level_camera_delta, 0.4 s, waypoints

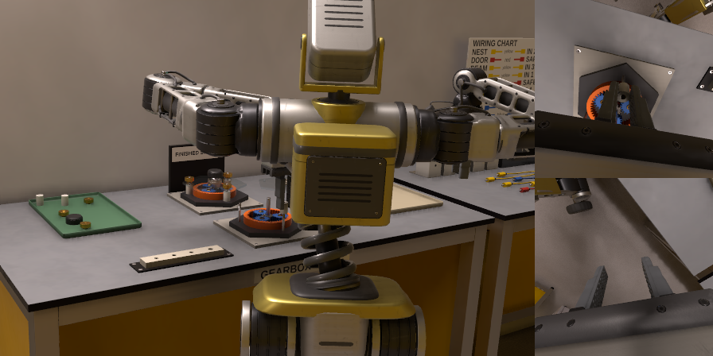R 467 388 1655, 0 100 0, -3 0 100, 50. L 60 471 1608, 0 100 1, -85 0 -53, 17. Base. Camera 1409, 1 25 97, 100 -4 0

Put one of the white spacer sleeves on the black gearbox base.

R500500500500500500500 L500508500499501501483 B500500500
